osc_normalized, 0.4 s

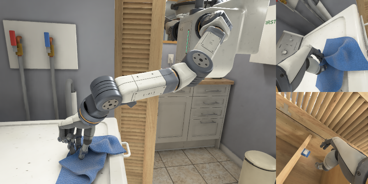R 399 -345 1170, 99 -3 -12, 3 100 -1, 59, tips 15 10 124, 24 84 126, 6 83 125, -10 40 66, -22 39 59. L 546 350 961, 15 8 -99, -57 82 -3, 17, tips 15 -30 125, 24 -62 126, 6 -63 126, -10 -40 66, -22 -39 59. Camera 471 789 1256, -19 -95 -26, -98 19 4

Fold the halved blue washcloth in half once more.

[0.000, 0.000, 0.000, 0.000, 0.000, 0.000, -0.23, 0.000, 0.000, 0.000, 0.000, 0.000, 0.000, 0.000, 0.000, 0.000, 0.000, 0.000, 0.000, 0.000, 0.000, 0.000, 0.000, 0.000, 0.000, 0.000, 0.000, 0.000, 0.99, 0.000, -0.039, 0.001, 0.000, 0.043, 0.001, 0.000, 0.042, 0.001, 0.000, 0.000, 0.000, 0.000, 0.000, 0.000]
